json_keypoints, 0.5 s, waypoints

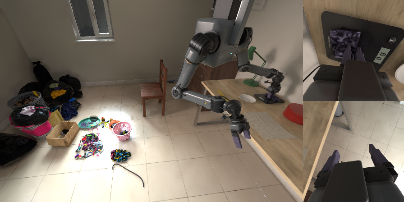R 445 -249 983, 57 0 -82, 0 -100 0, 94. L 340 701 838, 10 18 -98, -48 -85 -20, 18. Base. Camera 506 -934 1607, -65 47 -60, 59 81 0
{"right": {"points": [377.2, -249.7, 1082.1, 445.1, -192.4, 983.4, 445.4, -306.4, 983.2]}, "left": {"points": [328.1, 680.1, 955.6, 330.8, 685.2, 834.2, 349.0, 717.4, 841.9]}, "base": [0.0, 0.0, 0.000]}

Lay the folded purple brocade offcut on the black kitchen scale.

{"right": {"points": [377.1, -249.7, 1082.1, 445.1, -192.3, 983.4, 445.4, -306.3, 983.2]}, "left": {"points": [321.3, 667.6, 982.5, 326.0, 676.0, 861.4, 344.2, 708.0, 870.2]}, "base": [-0.1, -0.1, 0.000]}
